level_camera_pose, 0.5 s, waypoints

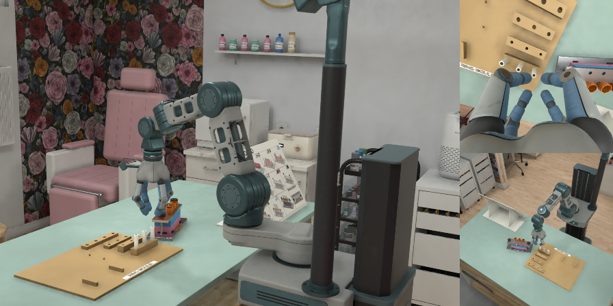R -228 542 1755, 0 100 0, 77 0 63, 33, tips 0 -26 158, 25 0 157, 0 26 157, -26 0 158. Base. Camera 1522, 1 20 98, 100 -3 0
R443635689500600500577500563033t500500500i500500500m500500500r500500500 B500500500

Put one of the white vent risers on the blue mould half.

R443638687500600500577500564027t500505500i496500501m500496501r506500500
